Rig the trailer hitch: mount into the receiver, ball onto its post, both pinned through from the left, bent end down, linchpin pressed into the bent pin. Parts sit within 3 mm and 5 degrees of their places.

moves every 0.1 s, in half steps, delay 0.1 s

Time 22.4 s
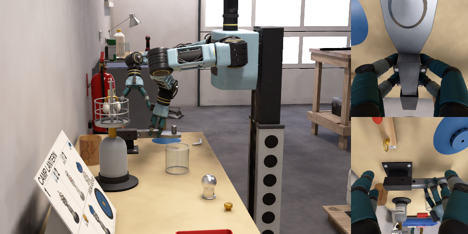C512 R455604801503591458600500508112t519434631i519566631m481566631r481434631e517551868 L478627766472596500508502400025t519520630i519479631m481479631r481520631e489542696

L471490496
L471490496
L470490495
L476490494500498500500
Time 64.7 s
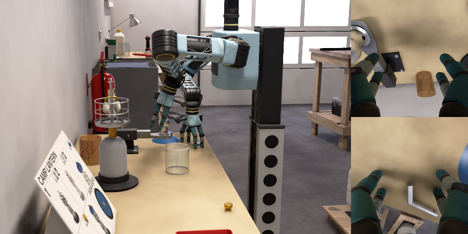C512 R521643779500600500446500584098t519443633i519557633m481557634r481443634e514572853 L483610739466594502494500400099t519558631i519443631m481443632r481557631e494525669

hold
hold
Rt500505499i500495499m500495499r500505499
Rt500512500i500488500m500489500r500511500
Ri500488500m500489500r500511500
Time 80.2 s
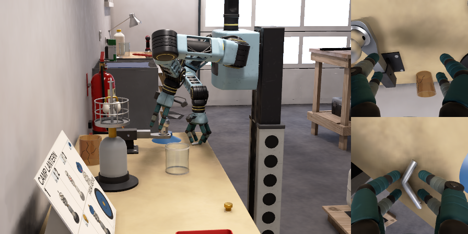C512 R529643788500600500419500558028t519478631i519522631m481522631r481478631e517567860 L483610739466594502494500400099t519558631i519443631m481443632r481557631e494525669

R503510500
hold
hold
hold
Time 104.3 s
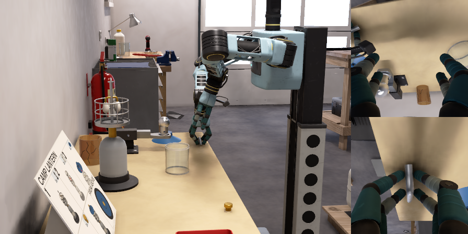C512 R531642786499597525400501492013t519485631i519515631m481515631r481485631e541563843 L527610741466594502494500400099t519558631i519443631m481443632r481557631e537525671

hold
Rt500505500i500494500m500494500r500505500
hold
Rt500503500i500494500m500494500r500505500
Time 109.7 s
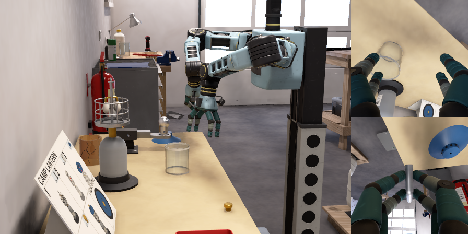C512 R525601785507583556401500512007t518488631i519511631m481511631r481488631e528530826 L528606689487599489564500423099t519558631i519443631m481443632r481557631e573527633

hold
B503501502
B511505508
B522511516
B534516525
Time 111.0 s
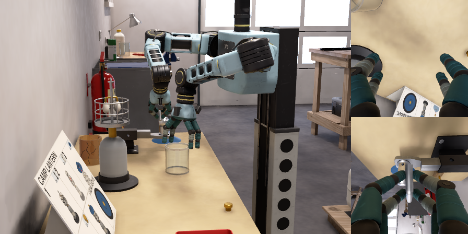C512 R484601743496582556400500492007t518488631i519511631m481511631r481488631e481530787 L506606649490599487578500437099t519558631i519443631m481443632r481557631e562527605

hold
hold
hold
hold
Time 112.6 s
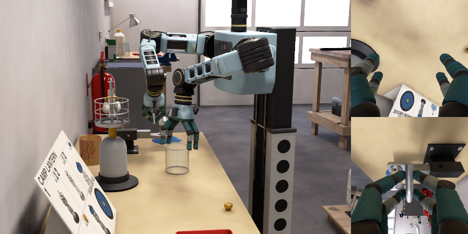C512 R479604739495582556400500491007t518488631i519511631m481511631r481488631e476529779 L505606646490599487579500438099t519558631i519443631m481443632r481557631e561527601

R444548488
R444550488
R443550486
R443550486499500501500
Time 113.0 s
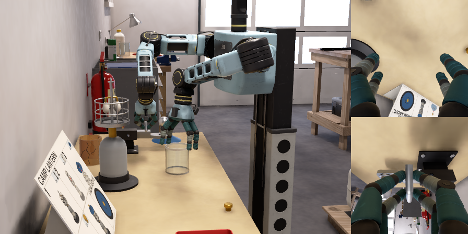C512 R470611737496582557400501491007t518488631i519511631m481511631r481488631e476532775 L505606646490599487579500438099t519558631i519443631m481443632r481557631e561527601

R444548485
R453542487
R463534491
R477522496
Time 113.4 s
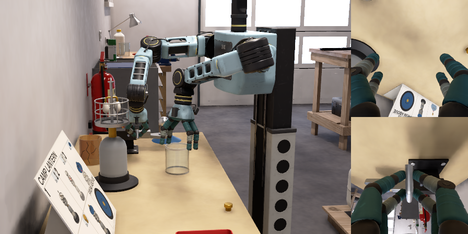C512 R462619734496582557400501492007t518488631i519511631m481511631r481488631e477537771 L505606646490599487579500438099t519558631i519443631m481443632r481557631e561527601

hold
hold
Rt500508497
hold
hold
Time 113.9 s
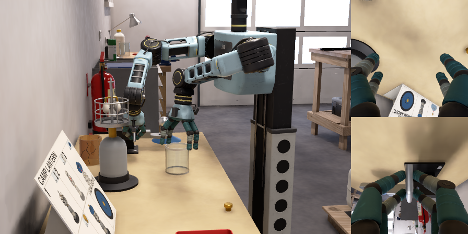C512 R459621734495583556400500491007t518488631i519511631m481511631r481488631e477539769 L505606646490599487579500438099t519558631i519443631m481443632r481557631e561527601

R497506500
R493514502
R489526501499500501500
R486532504
R485534502499498504500
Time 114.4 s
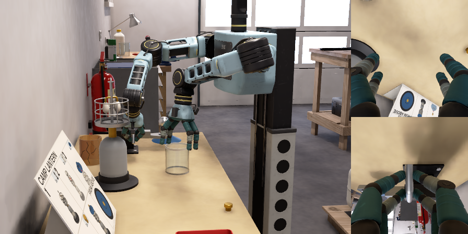C512 R458623734495583556400500491007t518488631i519511631m481511631r481488631e477540768 L505606646490599487579500438099t519558631i519443631m481443632r481557631e561527601

R483530504
R483528507500498506500
R485524508499498504500
R487518512
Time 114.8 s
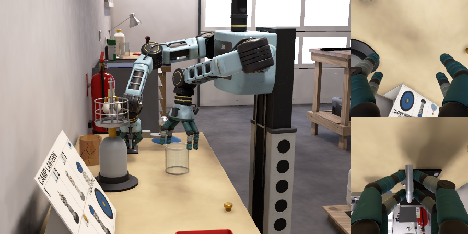C512 R455628734493582556400498491007t518488631i519511631m481511631r481488631e478544767 L505606646490599487579500438099t519558631i519443631m481443632r481557631e561527601

R489514515
R492508515
hold
R500500506
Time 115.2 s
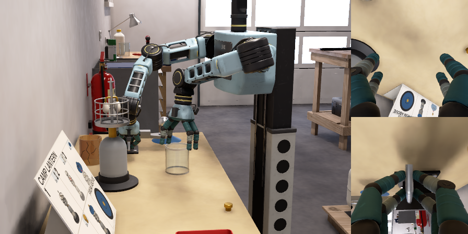C512 R453631736492583556401497490007t518488631i519511631m481511631r481488631e478545767 L505606646490599487579500438099t519558631i519443631m481443632r481557631e561527601

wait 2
R502498504
R502500507
R501500511501500501500
R501500514503500500500
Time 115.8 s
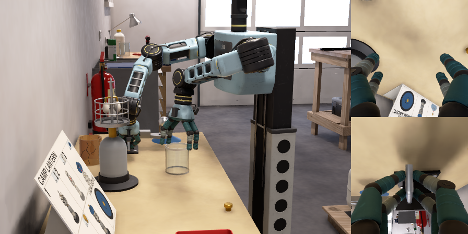C512 R453631736492583556401497490007t518488631i519511631m481511631r481488631e478545768 L505606646490599487579500438099t519558631i519443631m481443632r481557631e561527601

R502500515
R502500515
R502500515
R502498513
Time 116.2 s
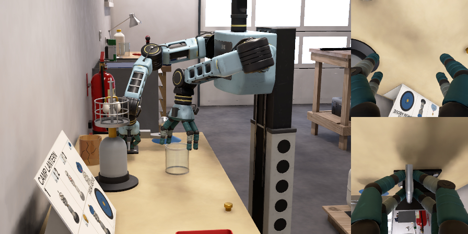C512 R453631738492582557401497490007t518488631i519511631m481511631r481488631e478545769 L505606646490599487579500438099t519558631i519443631m481443632r481557631e561527601

R502498510
hold
hold
hold
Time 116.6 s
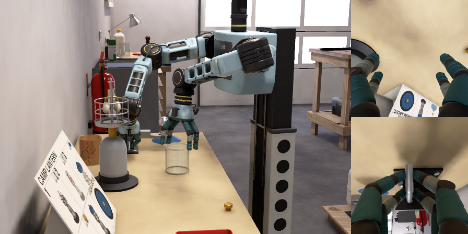C512 R453631740492582557401497490007t518488631i519511631m481511631r481488631e478544770 L505606646490599487579500438099t519558631i519443631m481443632r481557631e561527601

R500498503
hold
R499498504
R499498507
R499498510
R501498511
R501498514
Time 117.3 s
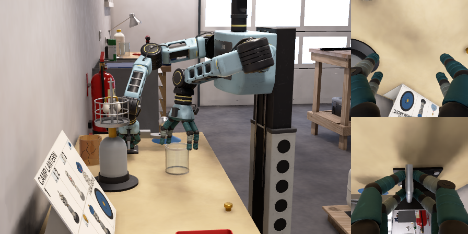C512 R453631740492582557401497490007t518488631i519511631m481511631r481488631e477544770 L505606646490599487579500438099t519558631i519443631m481443632r481557631e561527601

R501498514
hold
hold
hold
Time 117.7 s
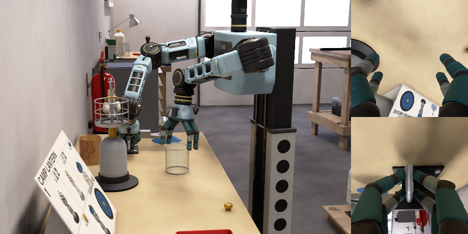C512 R453631742492582557401497490007t518488631i519511631m481511631r481488631e477544772 L505606646490599487579500438099t519558631i519443631m481443632r481557631e561527601

hold
R502498504
R502498507
R501498511
R501500514
R501500517
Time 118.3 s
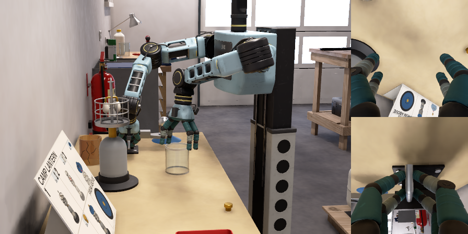C512 R453631743492582557401497490007t518488631i519511631m481511631r481488631e477544773 L505606646490599487579500438099t519558631i519443631m481443632r481557631e561527601

R501500517
R501498517
R501498517
R501498517
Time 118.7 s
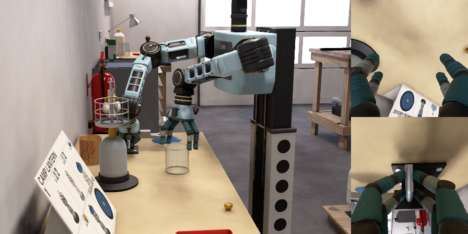C512 R453631745492582557401497490007t518488631i519511631m481511631r481488631e477543775 L505606646490599487579500438099t519558631i519443631m481443632r481557631e561527601

R501498517
R501498517
R501498517
R500498518
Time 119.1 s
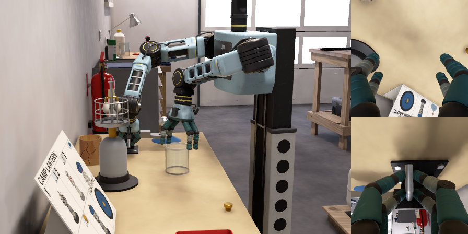C512 R453631747492582557401497490007t518488631i519511631m481511631r481488631e476543777 L505606646490599487579500438099t519558631i519443631m481443632r481557631e561527601

R500498518
R499498516
R499498513
hold
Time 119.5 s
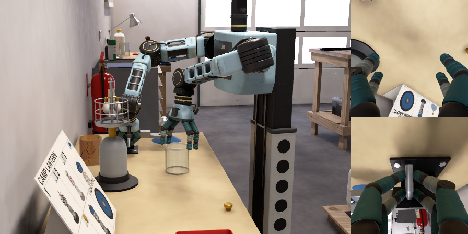C512 R452631750492582557401497490007t518488631i519511631m481511631r481488631e476542779 L505606646490599487579500438099t519558631i519443631m481443632r481557631e561527601

hold
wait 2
Rt500504499i500493497m500493497r500507497
Rt500499500i500499500m500501500r500501500
Rt500498500i500502500m500502500r500498500
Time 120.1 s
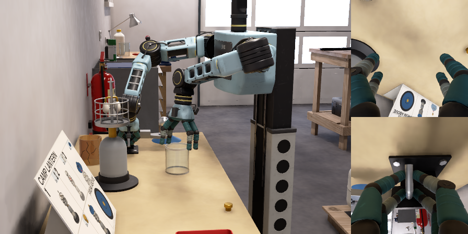C512 R452631751492582557401497490008t518487631i519512631m481512631r481488631e476542779 L505606646490599487579500438099t519558631i519443631m481443632r481557631e561527601

Rt500496500i500504500m500504500r500496500
Rt500496500i500504500m500504500r500496500
hold
Ri500503500r500498500
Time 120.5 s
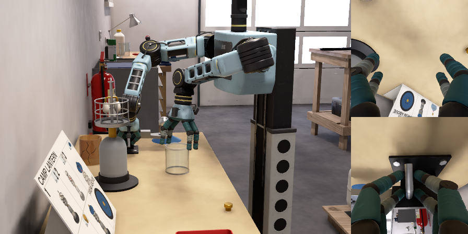C512 R452631751492582557401497490016t518483631i519515632m481516631r481484631e476542779 L505606646490599487579500438099t519558631i519443631m481443632r481557631e561527601

hold
R503502500
R504504496
R504506487
R505508480
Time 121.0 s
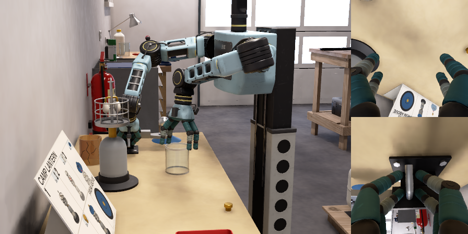C512 R452631750492582557401497490019t518482631i519518632m481517632r481483631e476542779 L505606646490599487579500438099t519558631i519443631m481443632r481557631e561527601

R503510476
R503512473
R503512476
R503512479
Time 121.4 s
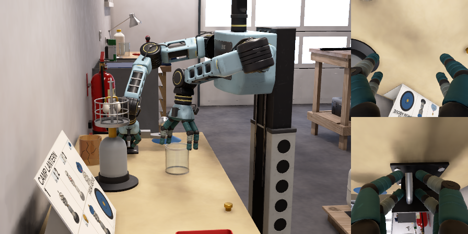C512 R452633746492582557401498490019t518482631i519518632m481517632r481483631e477544775 L505606646490599487579500438099t519558631i519443631m481443632r481557631e561527601

R505510486
hold
hold
hold
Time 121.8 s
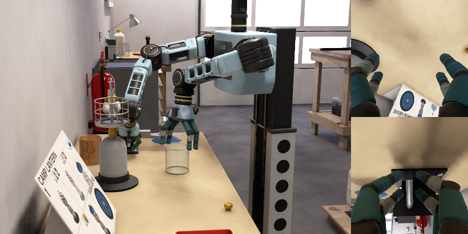C512 R453635744492582557401498490019t518482631i519518632m481517632r481483631e477546772 L505606646490599487579500438099t519558631i519443631m481443632r481557631e561527601

Rt500506500i500494500m500494500r500506500
hold
Rt500506500i500494500m500494500
Rt500506500i500494500r500506500
Rt500506499i500494499m500499499r500501499
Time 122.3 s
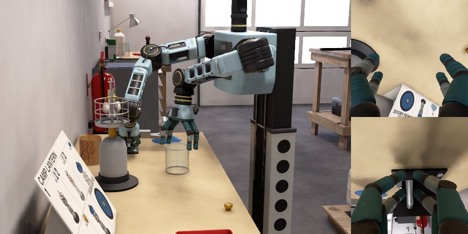C512 R453635744492582557401497490009t518488631i519513632m481513632r481487632e477546772 L505606646490599487579500438099t519558631i519443631m481443632r481557631e561527601

Rt500506500i500494500
Rt500501499i500497499m500495498r500505498
Rt500503498i500494497m500490496r500510496
Rt500504497i500493496m500488496r500512496
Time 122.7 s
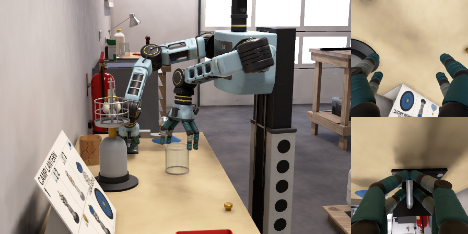C512 R453635744492582557401497490000t518493631i519507631m481513632r481487631e477546772 L505606646490599487579500438099t519558631i519443631m481443632r481557631e561527601

Rt500504498
Rt500501500i500498499m500492498r500507498
Rt500501500
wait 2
R502500504
R502500507
R501500511
R499500516
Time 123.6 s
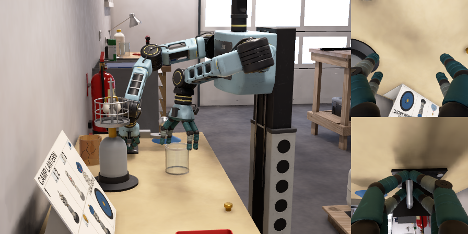C512 R453635744492582557401497490000t518493631i519507630m481512632r481488632e477546772 L505606646490599487579500438099t519558631i519443631m481443632r481557631e561527601

R500500518
R500500518
R500500518
R500500518
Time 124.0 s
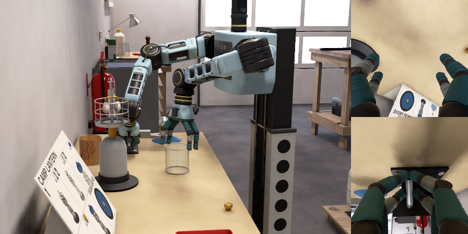C512 R453635746492582557401497490000t518493631i519507630m481512632r481488632e477545774 L505606646490599487579500438099t519558631i519443631m481443632r481557631e561527601

R498500520
R498500520
R498500517
R501500514
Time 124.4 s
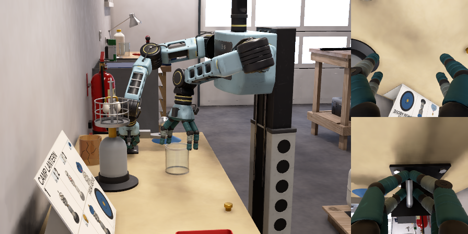C512 R452635748492582557401497490000t518493631i519507630m481512632r481488632e477545776 L505606646490599487579500438099t519558631i519443631m481443632r481557631e561527601

hold
hold
R500500506
hold
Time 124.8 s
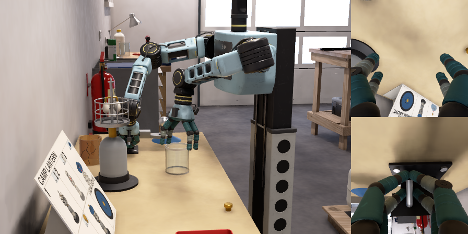C512 R452635749492582557401497490000t518493631i519507630m481512632r481488632e477544777 L505606646490599487579500438099t519558631i519443631m481443632r481557631e561527601

Rm500493497
hold
hold
R502500504
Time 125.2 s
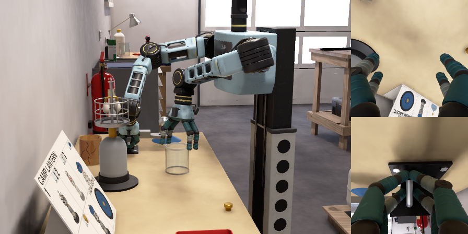C512 R452635750492582557401497490000t518493631i519507630m481512632r481488632e477544777 L505606646490599487579500438099t519558631i519443631m481443632r481557631e561527601

hold
R502500507
hold
R502500507
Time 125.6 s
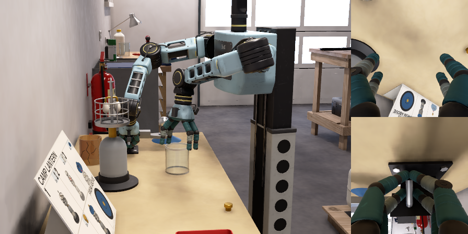C512 R452635750492582557401497490000t518493631i519507630m481512632r481488632e477544778 L505606646490599487579500438099t519558631i519443631m481443632r481557631e561527601

hold
hold
hold
R501498501
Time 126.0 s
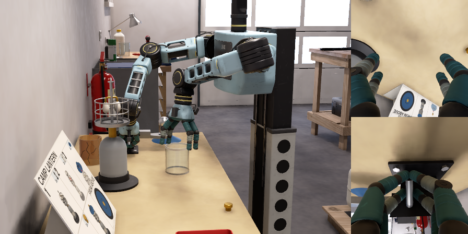C512 R452635751492582557401497490000t518493631i519507630m481511631r481489631e477544778 L505606646490599487579500438099t519558631i519443631m481443632r481557631e561527601

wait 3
Rt500501499i500498499m500495498r500506498
Rt500496500i500504500m500500499r500500499
Rt500490501i500510501m500505500r500495500
Rt500489501i500511501m500507500r500493500
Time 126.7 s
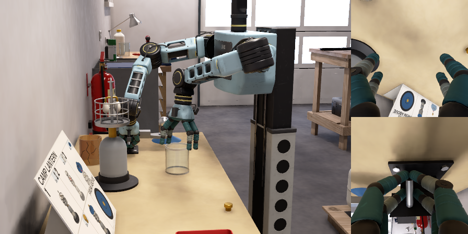C512 R452635751492582557401497490001t518491630i519508630m481512631r481488631e477544778 L505606646490599487579500438099t519558631i519443631m481443632r481557631e561527601

Rr500493500
Rr500496500
hold
hold
R501496499
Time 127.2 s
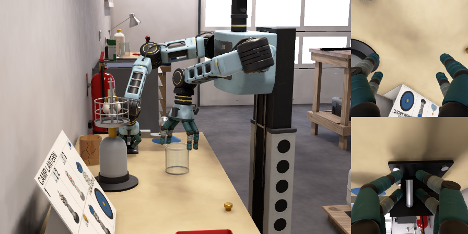C512 R452635750492582557401497490020t518481631i519518631m481519631r481481631e477544778 L505606646490599487579500438099t519558631i519443631m481443632r481557631e561527601

R501488493
R502476486
R503462481
R503452479
R505446480
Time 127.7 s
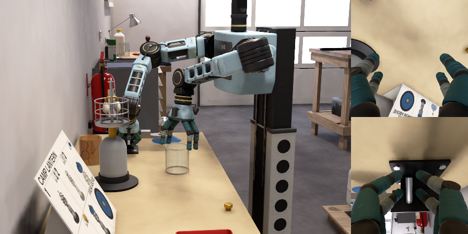C512 R452632749492582557401497490020t518481631i519518631m481519631r481481631e476543777 L505606646490599487579500438099t519558631i519443631m481443632r481557631e561527601

R505452483
hold
hold
hold
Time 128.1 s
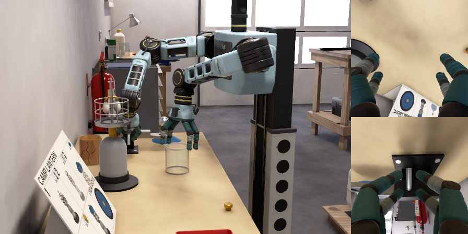C512 R453625746492582557401497490021t518481631i519518631m481519631r481481631e476539777 L505606646490599487579500438099t519558631i519443631m481443632r481557631e561527601

hold
hold
R501492501500508506500t500495500i500506500m500505500r500495500
R501484501499514510500
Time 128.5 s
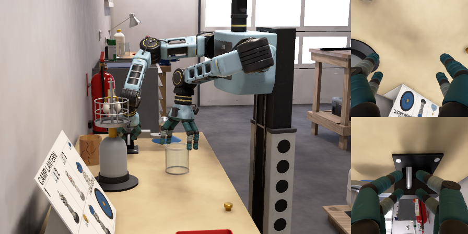C512 R453624745492582557401497490021t518481631i519518631m481519631r481481631e476539777 L505606646490599487579500438099t519558631i519443631m481443632r481557631e561527601

R500472500501524517500
R499466501501532523500
R499462501503538527500
R500460503503540530500
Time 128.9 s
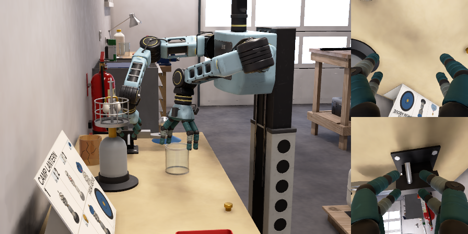C512 R452620745492581558401489502031t519477631i519524631m481524631r481476632e476537777 L505606646490599487579500438099t519558631i519443631m481443632r481557631e561527601

R500460503505540531500
R500462503505540531500
R499466504503540532500
R499468504503540532500
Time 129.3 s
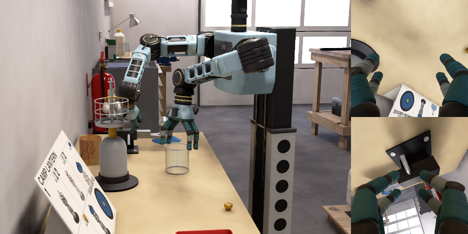C512 R452614745492579561407472523031t519476631i519524631m481524631r481476632e476535777 L505606646490599487579500438099t519558631i519443631m481443632r481557631e561527601

R499472507503540532500
R498476511503540532500
R497478516503540532500
R496478523503540532500
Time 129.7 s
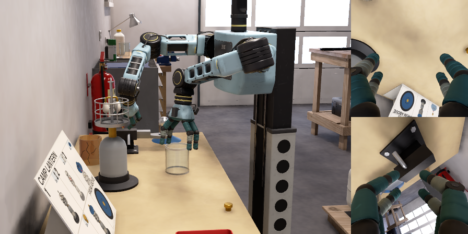C512 R452610746492576564420457541031t519476631i519524631m481524631r481476632e476533776 L505606646490599487579500438099t519558631i519443631m481443632r481557631e561527601

R495478530503538532500
R495480536502538534500e499482513
R494482540503538535500e499484516
R494484543503538535500
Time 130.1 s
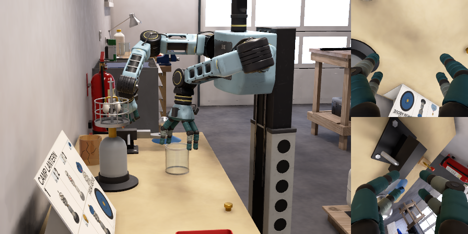C512 R450607750492574567439444555031t519476631i519524631m481524631r481476632e476531778 L505606646490599487579500438099t519558631i519443631m481443632r481557631e561527601

R493484544503536535500
R491486546503536535500
R491488549503536535500
R491490549503536535500
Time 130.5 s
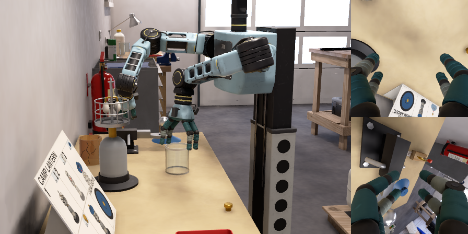C512 R449605757492571570462433564031t519476631i519524631m481524631r481476632e476529782 L505606646490599487579500438099t519558631i519443631m481443632r481557631e561527601

R491494549503536535500
R491496546505536537500
R493500544504536538500
R492502542504534538500
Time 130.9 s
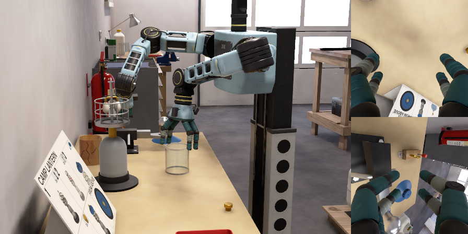C512 R447604764492569572489427568031t519476631i519524631m481524631r481476632e476528786 L505606646490599487579500438099t519558631i519443631m481443632r481557631e561527601

R492504542504534538500
R491504543504534538500
R493506544504534538500
R491508546504532538500
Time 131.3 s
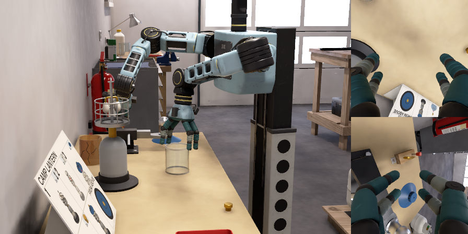C512 R446604770492566575516427566031t519476631i519524631m481524631r481476632e476528789 L505606646490599487579500438099t519558631i519443631m481443632r481557631e561527601

R493510547504532538500
R493510544502532540500
R493510544504532541500
R492510542504532541500
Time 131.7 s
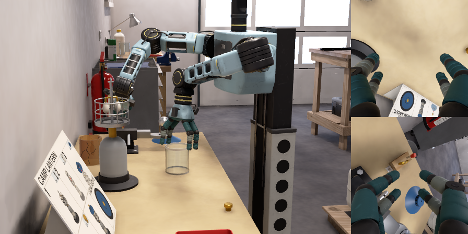C512 R444606777493563577542432560031t519476631i519524631m481524631r481476632e477529793 L505606646490599487579500438099t519558631i519443631m481443632r481557631e561527601

R492510542504530541500
R492510542504530541500
R494510540504530541500
R495512539504530541500
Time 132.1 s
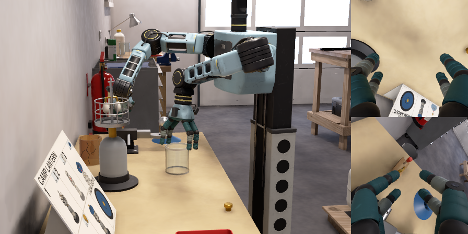C512 R443607784492560580565443549031t519476631i519524631m481524631r481476632e477531795 L505606646490599487579500438099t519558631i519443631m481443632r481557631e561527601

R496512537504530541500
R496510537502528542500
R495510536502528542500
R495512533502528542500
